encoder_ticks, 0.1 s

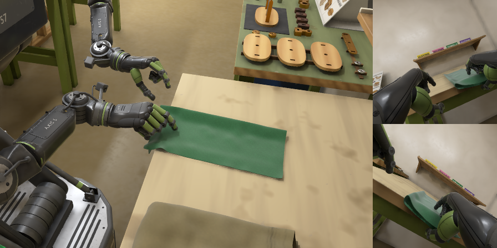R joints 30 24 -85 109 -51 -79 94, 447 -12 795, 71 8 -70, 70 0 72, 35, tips 15 12 124, 15 81 125, 6 44 75, -10 40 66, -21 39 60. L joints 17 59 -75 123 -70 -52 128, 400 142 817, 68 -40 -62, -68 0 -74, 31, tips 15 -15 124, 15 -79 125, 6 -44 74, -10 -40 66, -21 -39 60. Torso joints 383. Base. Camera 590 -699 1383, -10 78 -62, 98 17 6
2390,2325,1079,3285,1465,1146,3122,35,15,12,124,15,81,125,6,44,75,-10,40,66,-21,39,60,2239,2722,1196,3447,1247,1451,3510,31,15,-15,124,15,-79,125,6,-44,74,-10,-40,66,-21,-39,60,383,0,0,2048

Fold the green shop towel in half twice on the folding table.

2395,2350,1082,3295,1467,1179,3147,35,15,12,124,15,81,125,6,44,75,-10,40,65,-21,39,60,2236,2703,1194,3437,1240,1447,3501,31,15,-15,124,15,-79,125,6,-44,74,-10,-40,66,-21,-39,60,383,0,0,2048
